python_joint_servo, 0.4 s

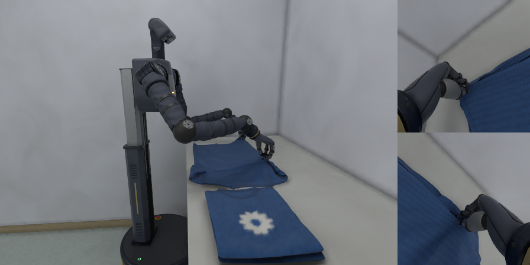R joints 37 35 -50 90 31 -53 27, 612 -161 82, 10 3 -99, 94 32 11, 0, tips 16 40 125, 22 52 126, 3 50 125, -12 47 122, -27 49 109. L joints 8 17 -5 100 0 -67 26, 561 305 57, 10 3 -99, -95 -29 -10, 0, tips 15 -37 125, 21 -51 126, 2 -51 127, -13 -47 122, -28 -49 110. Torso joints 801. Base. Camera 378 -1178 447, -9 97 -23, 100 9 -2
right.servo_j([0.649, 0.604, -0.878, 1.576, 0.539, -0.921, 0.469])
right.gripper.move(0.000)
right.move_thumb(0.016, 0.040, 0.125)
right.move_index(0.022, 0.052, 0.126)
right.move_middle(0.003, 0.050, 0.125)
right.move_ring(-0.012, 0.047, 0.122)
right.move_little(-0.027, 0.049, 0.109)
left.servo_j([0.148, 0.293, -0.085, 1.740, 0.005, -1.168, 0.448])
left.gripper.move(0.000)
left.move_thumb(0.015, -0.037, 0.125)
left.move_index(0.021, -0.051, 0.126)
left.move_middle(0.002, -0.051, 0.127)
left.move_ring(-0.013, -0.047, 0.122)
left.move_little(-0.028, -0.049, 0.110)
torso.move(0.801)
base.move(0.000, 0.000, 0.000)

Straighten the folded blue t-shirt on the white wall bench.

right.servo_j([0.623, 0.576, -0.877, 1.542, 0.481, -0.901, 0.506])
right.move_thumb(0.020, 0.078, 0.103)
right.move_index(0.019, 0.029, 0.115)
right.move_middle(0.005, 0.040, 0.120)
right.move_little(-0.028, 0.049, 0.109)
left.servo_j([0.144, 0.281, -0.093, 1.716, -0.012, -1.141, 0.456])
left.move_thumb(0.020, -0.079, 0.103)
left.move_index(0.019, -0.028, 0.115)
left.move_middle(0.005, -0.037, 0.119)
left.move_ring(-0.013, -0.048, 0.122)
